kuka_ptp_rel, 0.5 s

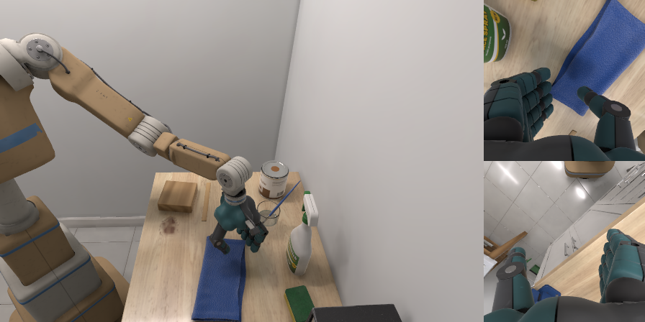R joints 55 16 62 18 -115 -81, 660 -241 1108, 0 0 -100, 0 100 0, 156, tips 0 -96 181, 43 93 184, 14 93 184, -14 93 184, -43 93 184. L joints 40 29 58 28 -93 68, 642 414 982, 11 -2 -99, -31 -95 -2, 52, tips 0 40 180, 43 -37 184, 14 -37 184, -14 -37 184, -43 -37 184. Torso joints 689. Camera 982 -21 1757, -48 61 -63, 75 65 6

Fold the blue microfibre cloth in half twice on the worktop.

R: PTP_REL {A1 0.03, A2 0.03, A3 -0.12, A4 0.02, A5 0.07, A6 -0.04}
L: PTP_REL {A1 -2.08, A2 1.76, A3 1.98, A4 4.27, A5 -2.29, A6 46.71}
L: GRIP(52.3)
